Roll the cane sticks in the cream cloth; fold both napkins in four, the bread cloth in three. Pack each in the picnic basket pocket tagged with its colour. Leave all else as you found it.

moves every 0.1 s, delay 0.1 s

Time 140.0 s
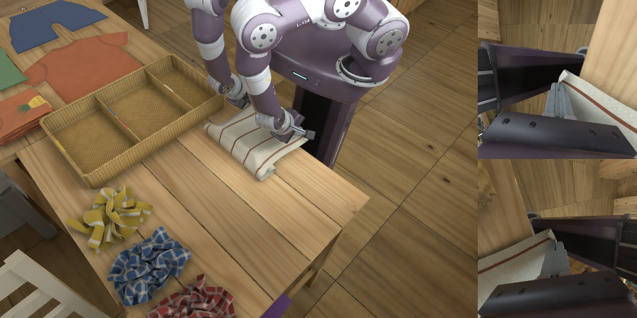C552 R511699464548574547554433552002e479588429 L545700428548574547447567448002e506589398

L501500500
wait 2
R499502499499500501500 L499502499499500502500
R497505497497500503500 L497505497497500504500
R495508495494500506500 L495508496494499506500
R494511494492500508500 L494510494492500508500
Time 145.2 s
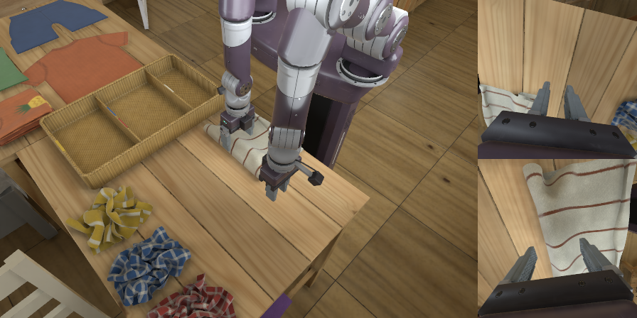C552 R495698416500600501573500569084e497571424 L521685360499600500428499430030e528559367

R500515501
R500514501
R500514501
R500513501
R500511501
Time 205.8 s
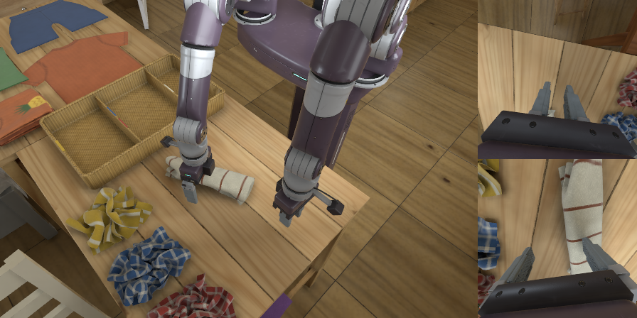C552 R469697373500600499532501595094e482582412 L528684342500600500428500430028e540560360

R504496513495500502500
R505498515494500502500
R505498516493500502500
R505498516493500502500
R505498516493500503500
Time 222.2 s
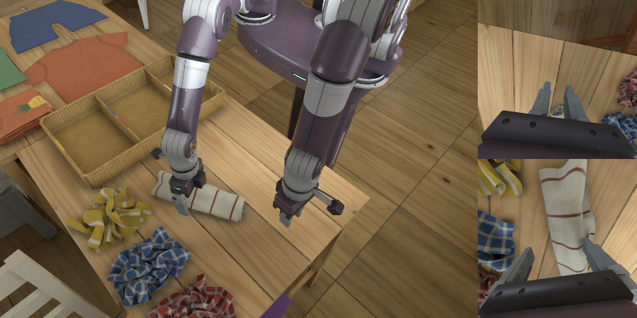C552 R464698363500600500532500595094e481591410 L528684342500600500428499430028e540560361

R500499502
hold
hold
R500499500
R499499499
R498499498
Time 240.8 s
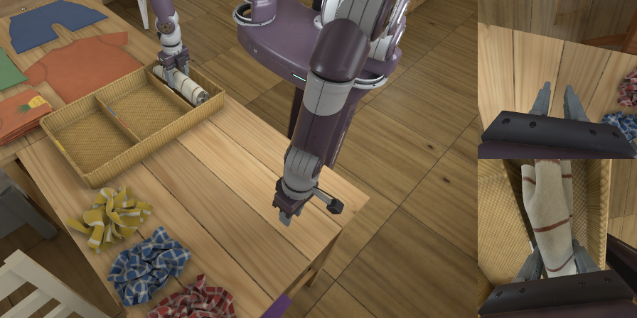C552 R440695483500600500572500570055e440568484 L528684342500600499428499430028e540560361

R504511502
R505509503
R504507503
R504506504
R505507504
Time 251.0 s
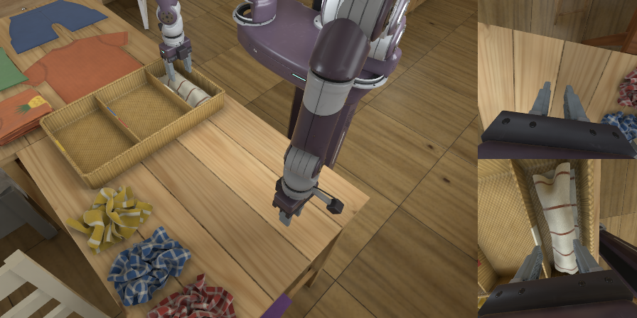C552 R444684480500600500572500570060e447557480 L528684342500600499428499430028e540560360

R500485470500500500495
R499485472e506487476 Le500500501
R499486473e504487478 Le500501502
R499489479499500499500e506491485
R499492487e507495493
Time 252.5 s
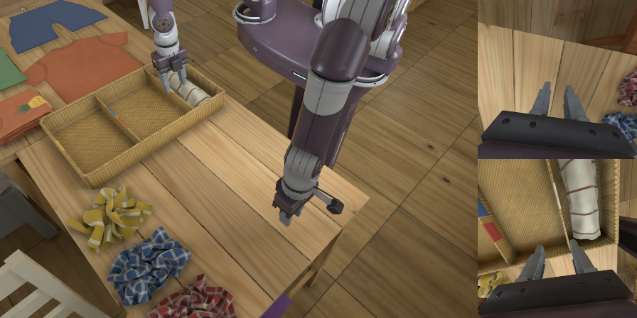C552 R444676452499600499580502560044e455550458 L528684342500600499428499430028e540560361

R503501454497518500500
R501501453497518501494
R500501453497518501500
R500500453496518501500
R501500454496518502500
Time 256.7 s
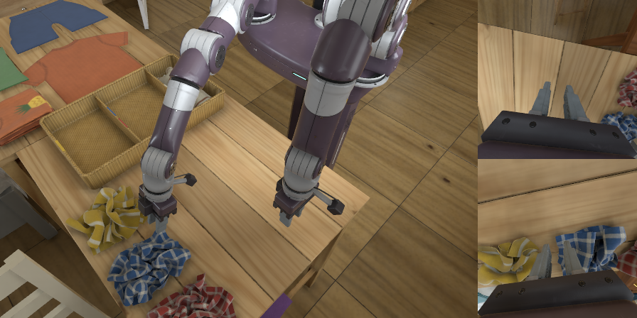C552 R442703345481597482570501428026e476613411 L528684342500600500428499430028e540560361

R500508498e503535506
R501505500e503531507
Re502521505
hold
hold
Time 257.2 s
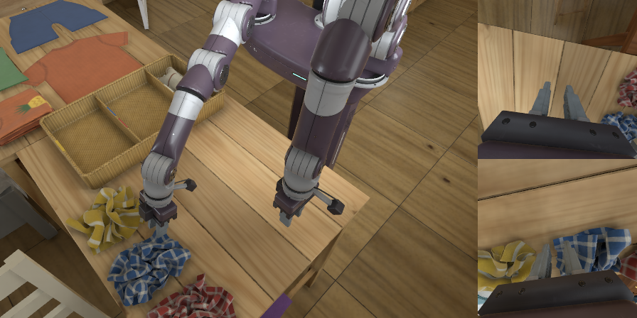C552 R441707343481597482570500428026e478628414 L528684342500600500428499430028e540560361

hold
hold
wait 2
R501498502500500500493
R502498501
R502498501500500500496e499491497
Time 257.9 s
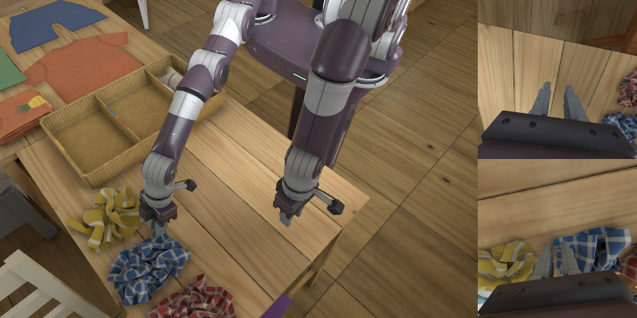C552 R442707343481597482570501428019e478628414 L528684342500600500428499430028e540560361

R502498501e499490497
R503498502500500500496e500495499
hold
hold
hold
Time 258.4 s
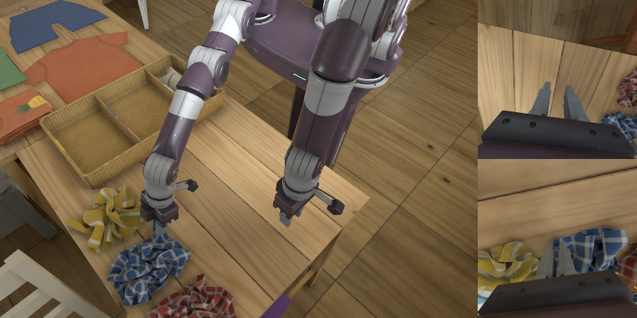C552 R442707343481597482570501428011e478625413 L528684342500600500428499430028e540560361

hold
hold
Re498493498 L500501501
R500498502e497487496 L500506501e498507498
R500497502e497487495 L500510501e498511498
Re498490496 L500514502e499515500
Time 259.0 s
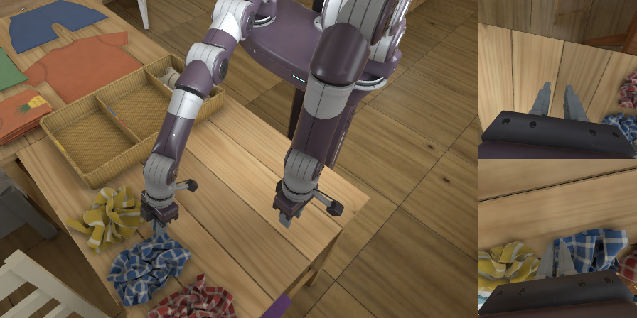C552 R442707343481597482570501428011e478623412 L528686342500600500428500430028e540561361

Re498493497 L500516502e499517500
Re499497498 L501517502e500519500
R501498502e498499499 L500515501e500518500
Re499500499 L500513501e500516500
Re499502499 L500511502e500513500
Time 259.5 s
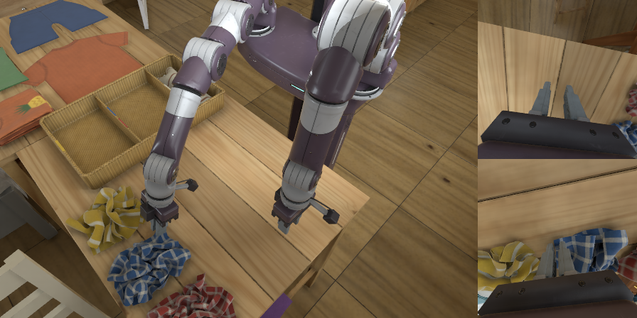C552 R443707343481597482570500428011e477618410 L528695342500600500428500430028e540570361

R500500502 L500507501
R500499502
hold
hold
hold
hold
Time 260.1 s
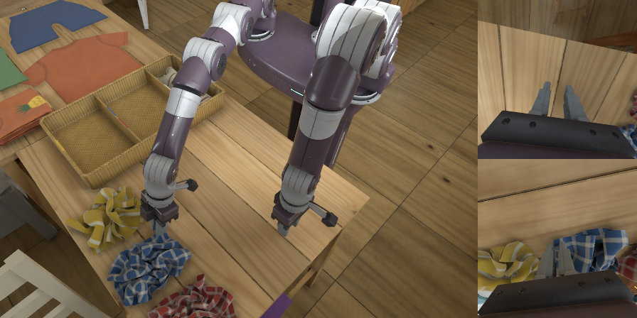C552 R442707343481597482570501428011e477618410 L528698342500600500428499430028e540574361

R500499501499500499510
hold
R500499502500500500504
R500499502
R500500501
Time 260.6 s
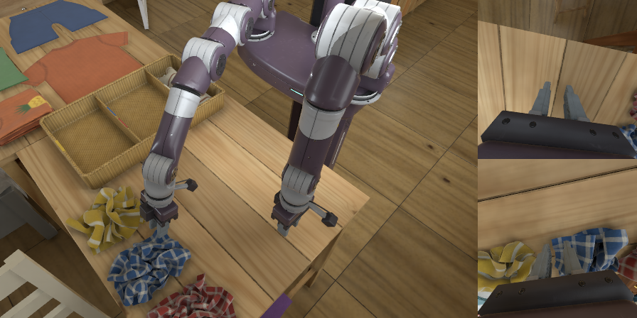C552 R442707343482597482570500428025e477618410 L528698342500600500428500430028e540574361

R499502501
R499503501
R500503501
R501504502
R500504502
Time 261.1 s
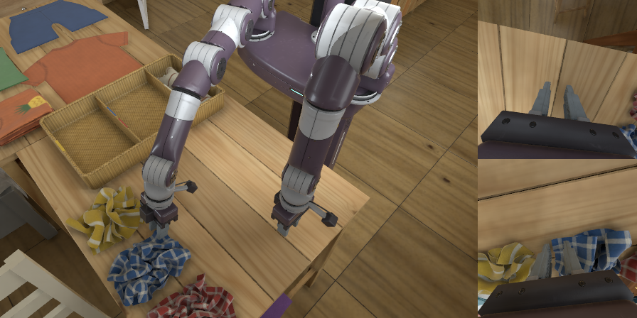C552 R442708343482597482570500428025e477621410 L528698342500600500428499430028e540574361

R500503501
R500503501
R500502502
hold
hold
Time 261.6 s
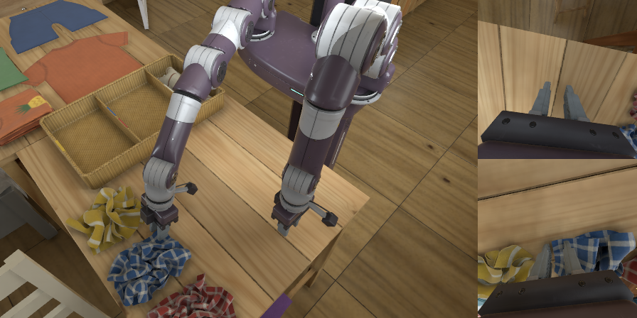C552 R442710343482597482570500428025e477623410 L528698342500600500428499430028e540574361

hold
R501501502500500500494
R501501501
R502501501500500500491
hold
R501501501500500500495
R502501501
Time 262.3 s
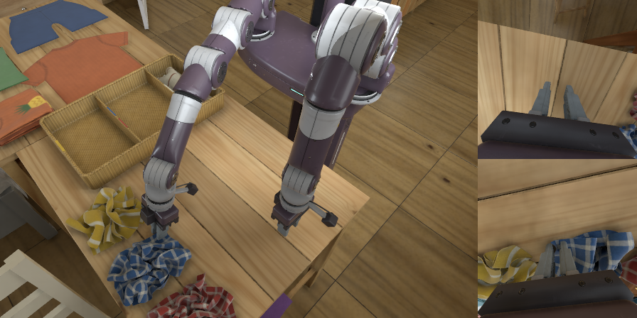C552 R442710342482597482570500428015e477624410 L528698342500600500428499430028e540574361

R502501501500500500497
hold
R501501501
R502502501
R502502501
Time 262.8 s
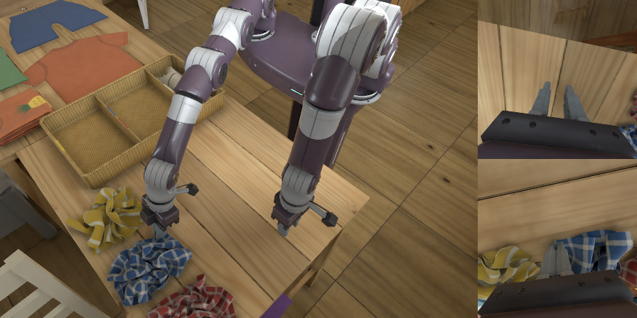C552 R443710342482597482570500428004e477625410 L528698342500600500428499430028e540574361

R502502501
hold
hold
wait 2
R501499502
R501496503
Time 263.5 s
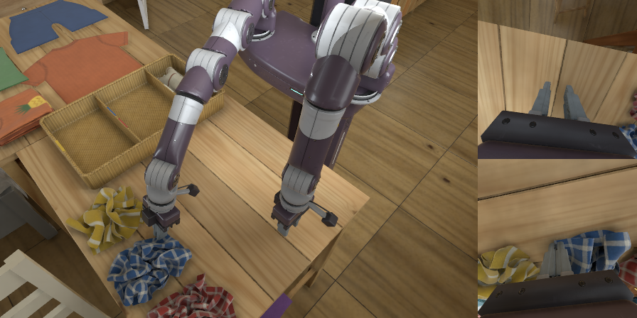C552 R443710341482597482570500428004e477626410 L528698342500600500428499430028e540574361

R501490504499500501495
R502485506
R503481507
R502478507499501501500
R502477507499500501500
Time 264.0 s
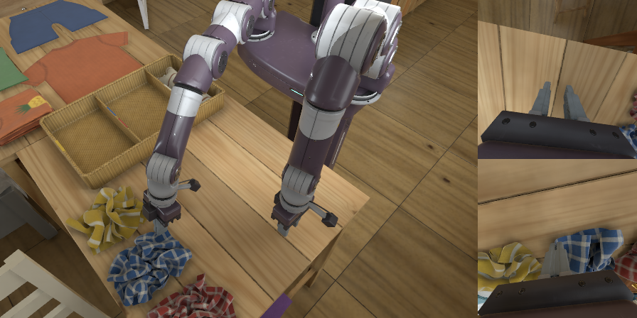C552 R444705343481596481570500428002e478615410 L528698342500600500428500430028e540574361

R503476508
R503474510500499501500
R504473512499499502500
R506471516499498503500
R507469520499497503500
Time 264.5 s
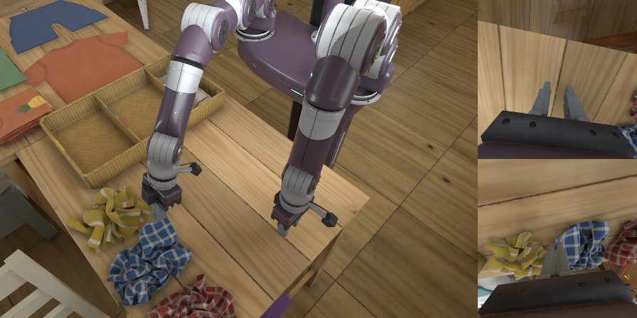C552 R445692347478595478571500429002e479597412 L528698342500600500428500430028e540574361

R507468521500496503500
R507469521500496503500
R507469520500496503500
R507469520500496503500
R507469520499497503500
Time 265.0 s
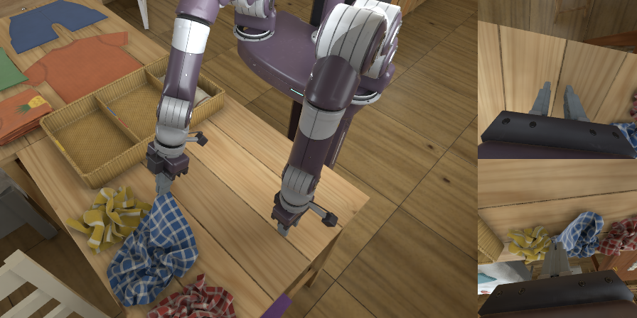C552 R449676357474593475575503434002e483576420 L528698342500600500428500430028e540574361

R508468521499497503500
R508469522500496503500
R507470522500496504500
R506473523500496504500
R506475524500496503500
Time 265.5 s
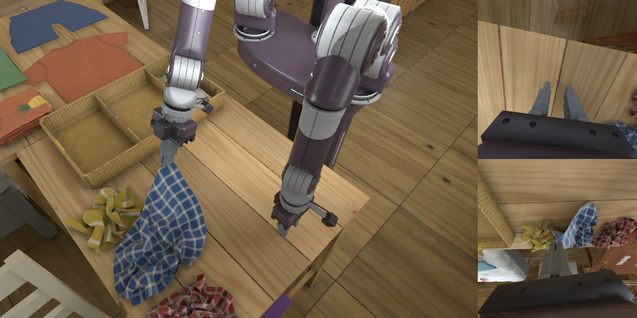C552 R453660368470591471579506439002e488559432 L528698342500600500428500430028e540574361

R506478525500497503500
R507479525500497503500
R507479526500497503500
R507479526500497504500e511486529
R506480526500496504500
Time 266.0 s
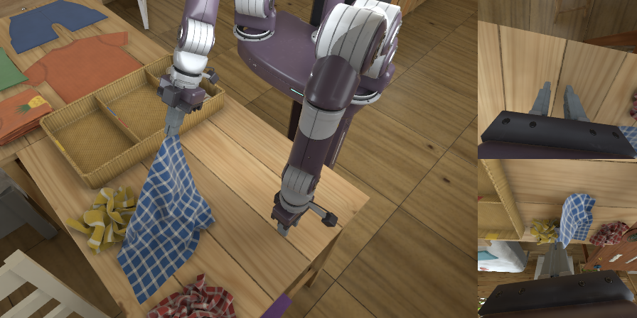C552 R456648381467589467583510445002e493548446 L528698342500600500428500430028e540574361

R506480527500496503500
R506480526500497503500
R507480525500497503500
R506482523500497503500
R505485520500497503500
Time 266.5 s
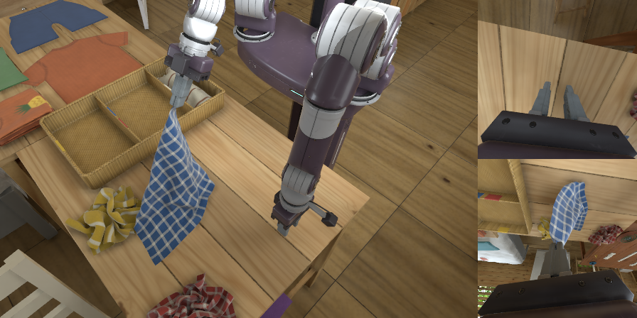C552 R459637394464586464585515450002e499541463 L528698342500600500428500430028e540574361

R503489514
R501493509501499501500
R500496505
hold
hold
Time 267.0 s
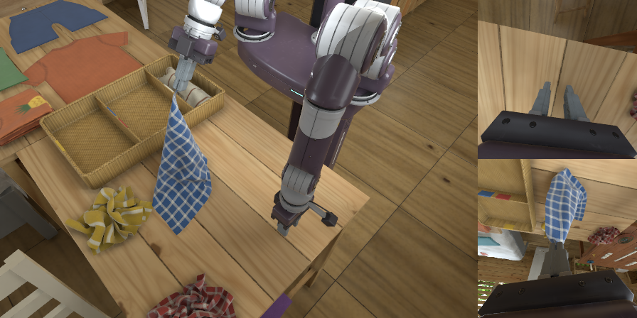C552 R460632401462585463586518453002e502539471 L528698342500600500428500430028e540574361

hold
hold
hold
hold
hold
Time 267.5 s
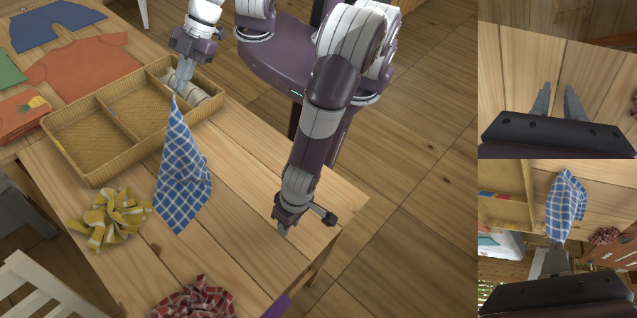C552 R461632401462585463586518453002e502539472 L528698342500600499428499430028e540574361

hold
hold
hold
hold
hold
hold
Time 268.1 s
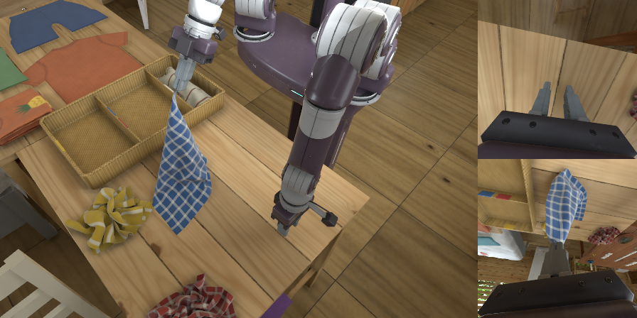C552 R460632401462585463586518453002e502539472 L528698342500600500428499430028e540574361

hold
hold
L499499504500498501500
L497498508501496502500
L495497515501494503500
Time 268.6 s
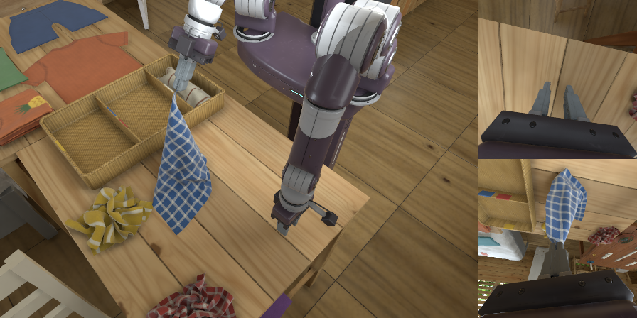C552 R460632401462585463586518453002e502539472 L528698343499600500430499429028e540574361

L493497520502491504503
L491496525503488506500
L489495529503486507500
L489495530503485507500
L489495531504485507504
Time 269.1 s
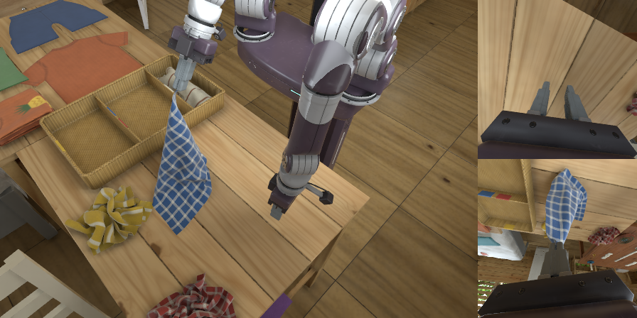C552 R460632401462585463586518453002e502539472 L523696355489599502446496416031e540572367

L488495531504485507500
L488495531504485508500
L488495530504485508500
L488495530504485507505
L488495530503486507500
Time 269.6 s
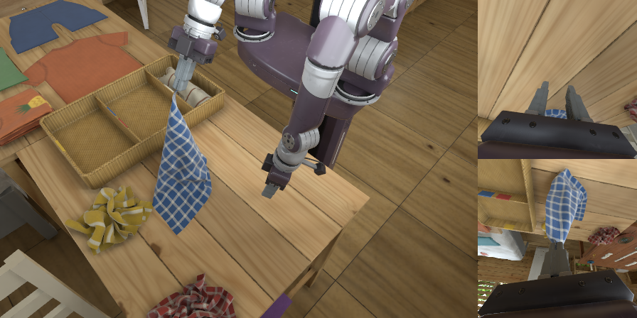C552 R460632401462585463586518453002e502539471 L516694370476597503472496404040e545572383

L488496529503486507500
L489496526504487507500
L492496522503489506500e509502519
L494497516502492505500e505501512
L496498510502495503500e503501507
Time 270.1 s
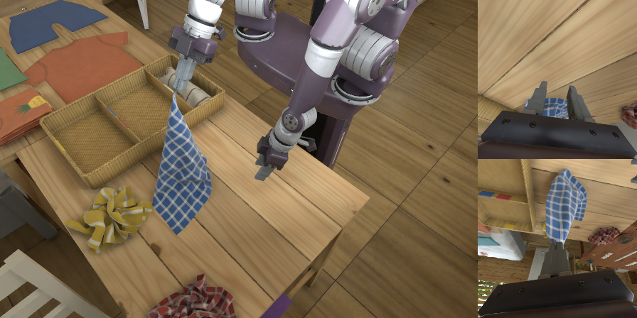C552 R461632401462585463586518453002e502539471 L511692383465594500496499400040e550573398

L498499505e500501503
hold
hold
hold
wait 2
R498500500499501500500 L498500502500499499500
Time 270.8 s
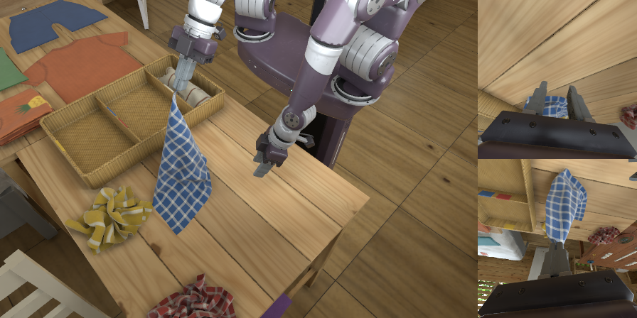C552 R460632401462585463586518453002e502539472 L510692385463593501499500400040e551574400

R494501500 L494500504500497498496
R488504501498502500500 L490500506500496496500
R483505501497503500500 L485500508501495495494
R478506500496504500500 L482501510501493493500
R477507500497505500500 L481501510501493492500
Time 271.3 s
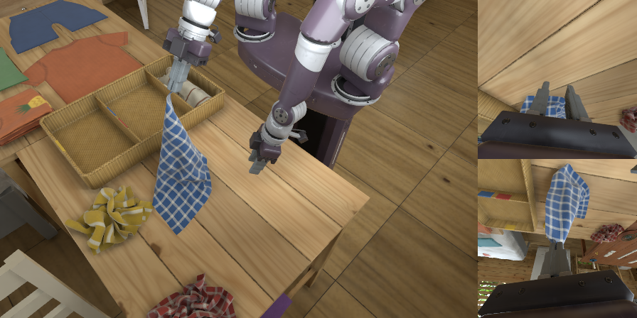C552 R456634401462584462585516449002e500540470 L505692387468595499504501400033e545573400

R485504501498503500500 L487501507500496495500
R495500501499501500500 L496500503500498499500e496501502
Le505503502
L502498500e506503502
Re500500500 Le507503502
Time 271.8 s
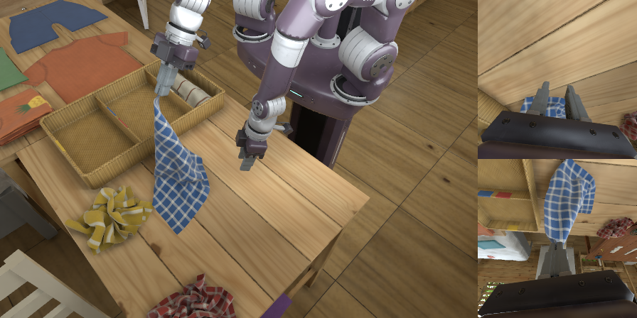C552 R449636401460583461583513445002e498541467 L500693390476597498512501401033e537572401

L500500500
R500500500e500499500 Le507503503
Re499499499 Le508504503
Le508504504
Le509505504
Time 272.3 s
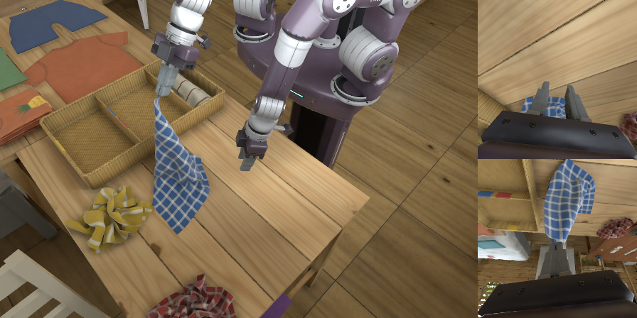C552 R449636400460583461583514445002e497541467 L500693390475597498512501401033e540573402

Re501500501 Le512506505
R497500501 L498499502500499499493e505505504
R488503500498503500500 L490500506500496495500e479497500
R479506500497505499500 L482501510501494493500e458492497
R475508500496505499500 L478503511501494493500
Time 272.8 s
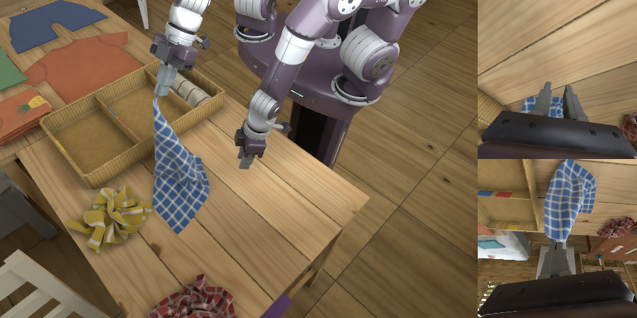C552 R448637400460583461582513444002e496542466 L498693391478598497514500401026e540575404

R476508499496504499500 L479504511501495494500
R481508500497504499500 L483505512501497495500
R485507501498504499500 L485504512501498496500
R486507500498504499500 L485504511500499497500
R485509500498504499500 L483505510501500497500
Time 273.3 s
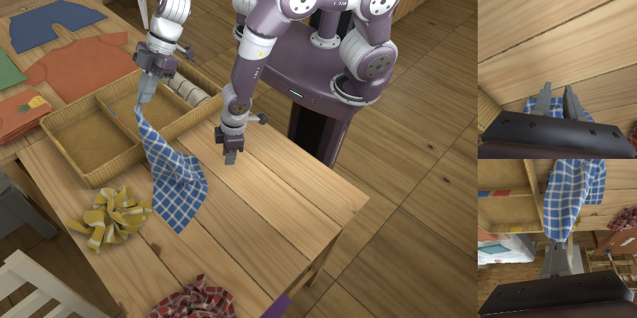C552 R436642400459582459577507437002e489545461 L488695396490599498521500402026e523575405

R485509499498504499500 L482505510501500497500
R486509499498504499500 L483505510501500497500
R486508500498504498500 L485505511501500497500
R486507500498503499500 L485505510501500498500
R487507500498503499500 L487505509501500498500
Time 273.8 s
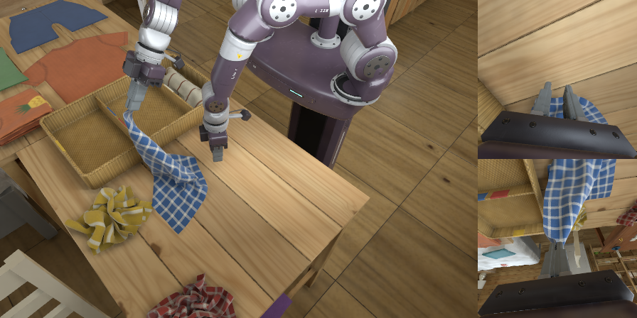C552 R427648399459582460573503431002e483550457 L478699402497600499522500402026e515581408

R490506500 L489504508500500498500
R493504500499502499500 L492502505500500499500
R496502500 L496501503
hold
L501499501
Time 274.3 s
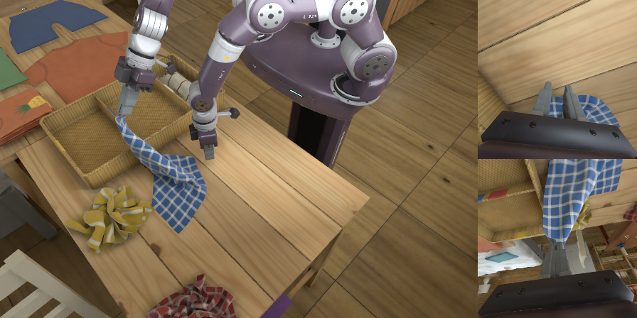C552 R422651399459582459570500429002e479553455 L473701405500600500522500402026e511585410

hold
hold
hold
hold
R502499499 L501500499
R503499498
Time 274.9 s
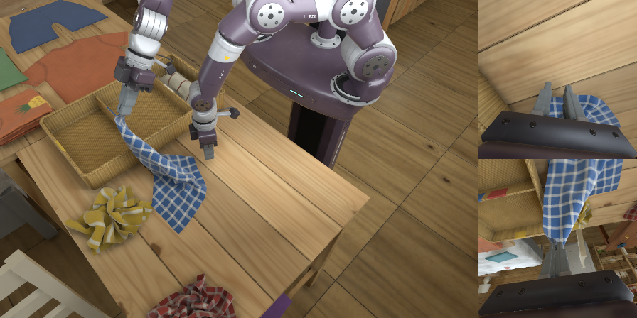C552 R422651399459582459570500429002e479553455 L472701405499600500522500402026e511585410

L501499499
hold
hold
hold
L499500501
L495500501
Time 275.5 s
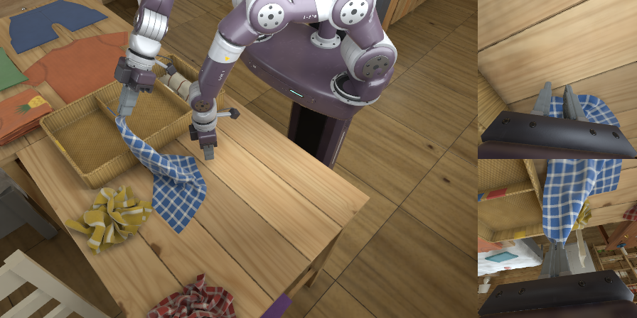C552 R422651398459582459570500429002e479553455 L472701405499600500522500402026e511585409

L490500502500499499500
L486500502
L483501503500499500500
L481501503
L482502503501499500500
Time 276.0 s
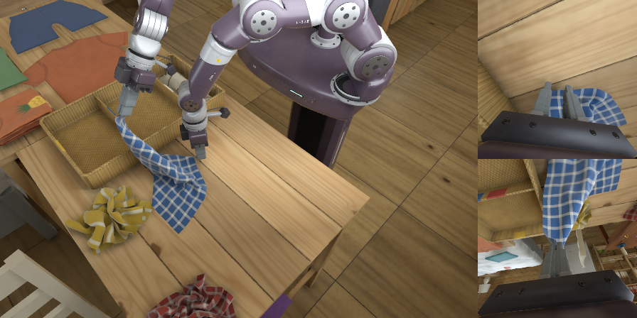C552 R422651398459582459570500429002e479553455 L465702406501600500523500403026e508589410

L483502503
L486502502500499501500
L489504502
L493505501
L496506500
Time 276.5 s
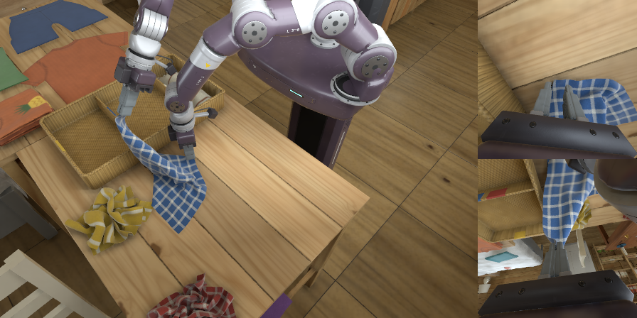C552 R422651398459582459570500429002e479553455 L457704407501600500524500403026e504595411

L498505500
L499503500
hold
hold
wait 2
L501503500
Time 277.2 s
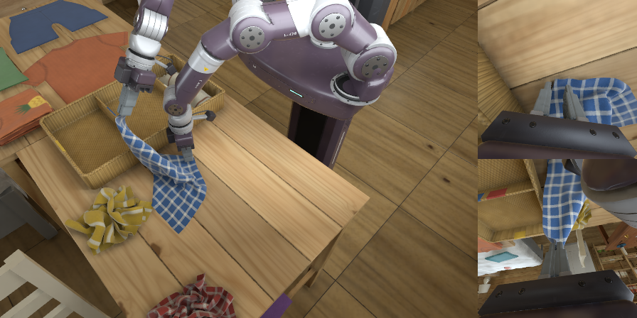C552 R422651398459582459570500429002e479553455 L456706407500600500524500403026e503597411

L501506500
L501509500
L500510500
L501508500
L501505500
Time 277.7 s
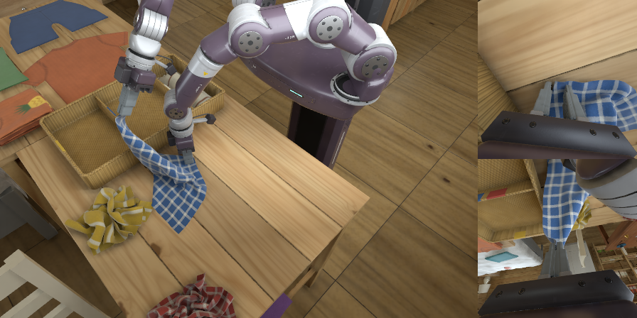C552 R422651398459582459570500429002e479553455 L455710407501600500524500403026e502601410

L501503500
L502502500
R501500500
hold
hold
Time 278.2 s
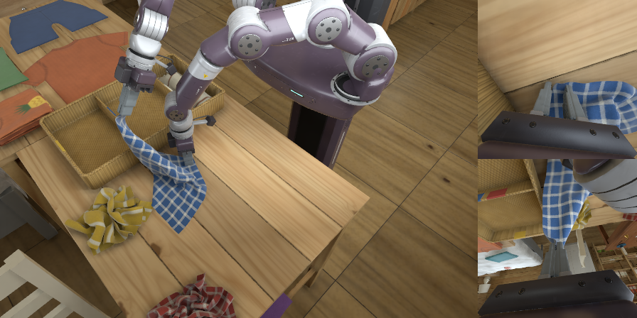C552 R422651398459582459570500429002e479553455 L455711407500600500524500403026e502602410

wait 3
L502502499
L502502499500500499493
L502502498
L503502498500500500495
L503502498
L503502498501500500495
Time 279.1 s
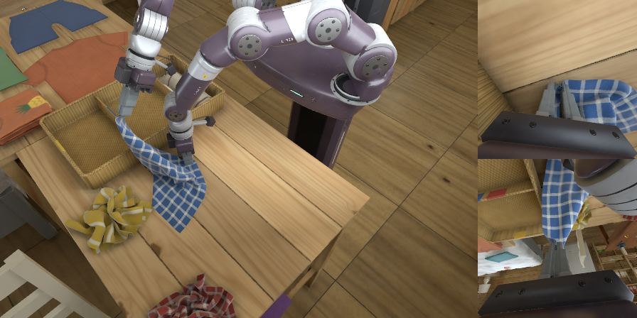C552 R422651398459582459570500429002e479553455 L455711406500600500525500403015e502602410

L503502497
L503502497500500499496
L503503497
L503503497500500500495
L503503497500500500495
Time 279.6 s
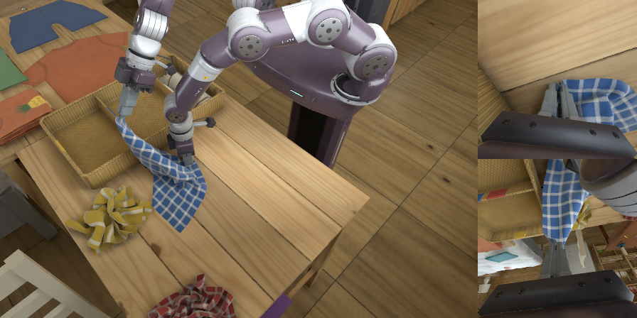C552 R422651398459582459570500429002e479553455 L455711405500600500524500403010e502602409

hold
L503503498
L503503498
L503503498
hold
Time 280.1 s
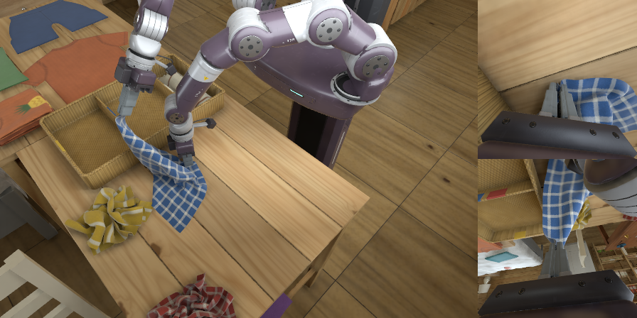C552 R422651398459582459570500429002e479553455 L456711404500600500524500403009e502602409

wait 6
L503502499
L503501499
L503499499
L503497500
L502495500
L501494500
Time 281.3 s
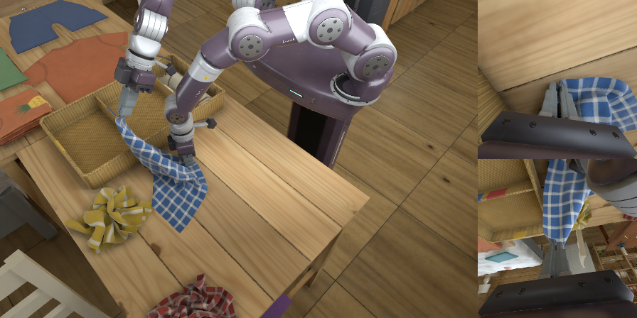C552 R422651398459582459570500429002e479553455 L456710404501600500524500403009e502601409

L501495500
L501496500
hold
hold
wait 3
R501497500e500499500 L501498500e499499500
